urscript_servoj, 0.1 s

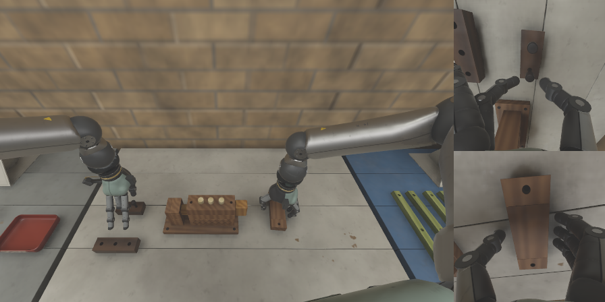R joints 95 48 -124 115 -61 -9 -101, 431 -254 24, 0 0 -100, -26 -97 0, 75, tips 0 -47 145, 23 45 147, 0 45 147, -23 46 147. L joints 106 40 -127 102 -61 6 -41, 523 257 85, 0 0 -100, 98 -17 0, 30, tips 0 25 145, 23 -100 132, 0 -23 146, -23 -99 132. Torso joints 754. Base. Camera 135 -14 681, 68 -12 -73, -17 -99 0
servoj([1.6572, 0.8398, -2.1556, 2.0125, -1.0673, -0.1619, -1.7681]) # right
rq_move(104) # right
set_thumb([0.000, -0.047, 0.145]) # right
set_index([0.023, 0.045, 0.147]) # right
set_middle([0.000, 0.045, 0.147]) # right
set_ring([-0.023, 0.046, 0.147]) # right
servoj([1.8458, 0.6976, -2.2221, 1.7776, -1.0706, 0.1093, -0.7074]) # left
rq_move(195) # left
set_thumb([0.000, 0.025, 0.145]) # left
set_index([0.023, -0.100, 0.132]) # left
set_middle([0.000, -0.023, 0.146]) # left
set_ring([-0.023, -0.099, 0.132]) # left
set_torso([0.754])
set_base([0.000, 0.000, 0.0000])

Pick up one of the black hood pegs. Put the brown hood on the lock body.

rq_move(103) # right
set_thumb([0.000, -0.046, 0.145]) # right
set_index([0.023, 0.046, 0.147]) # right
set_middle([0.000, 0.046, 0.147]) # right
servoj([1.8454, 0.6966, -2.2215, 1.7777, -1.0709, 0.1091, -0.7064]) # left
rq_move(196) # left
set_thumb([0.000, 0.024, 0.145]) # left
set_index([0.023, -0.104, 0.128]) # left
set_ring([-0.023, -0.103, 0.129]) # left
set_base([0.000, 0.000, 0.0001])
